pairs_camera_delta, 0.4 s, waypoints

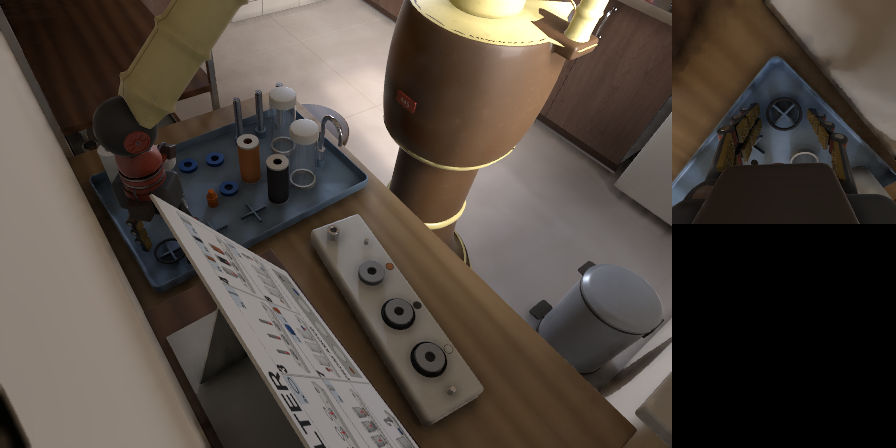R -311 41 832, -7 63 77, -99 -14 2, 76. Base. Camera 720, 8 -63 -77

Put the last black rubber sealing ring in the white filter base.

position x=+0 y=-1 z=-1 rotation rx=-0.4 ry=+0.0 rz=+0.2 grip=-24 | base forward=+0 left=+0 turn_left=+0.0
